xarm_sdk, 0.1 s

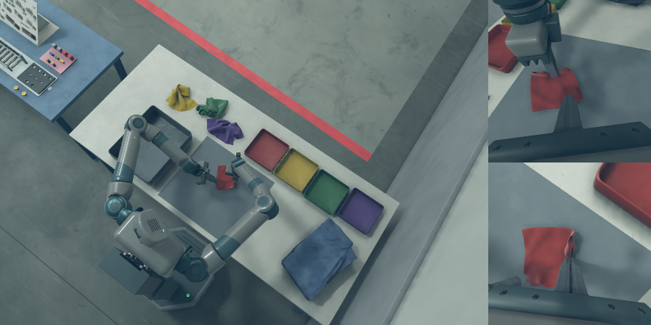R 629 -55 814, -2 5 -100, 43 -90 -5, 3. L 541 21 854, 26 -50 -83, -88 -48 1, 0. Base. Camera 52 -410 2976, 30 16 -94, 59 -81 5
right.set_servo_cartesian([628.9, -55.1, 814.3, -177.0, 0.0, 25.4])
right.set_gripper_position(18)
left.set_servo_cartesian([540.9, 21.5, 853.8, 179.6, -34.3, -61.4])
left.set_gripper_position(0)
base.move(0.0, 0.0, 0.0)

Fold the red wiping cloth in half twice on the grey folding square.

right.set_servo_cartesian([628.7, -55.1, 813.2, -177.0, 0.0, 25.4])
right.set_gripper_position(21)
left.set_servo_cartesian([536.8, 9.4, 842.4, 179.9, -34.7, -61.6])
base.move(-0.1, -0.1, 0.0)
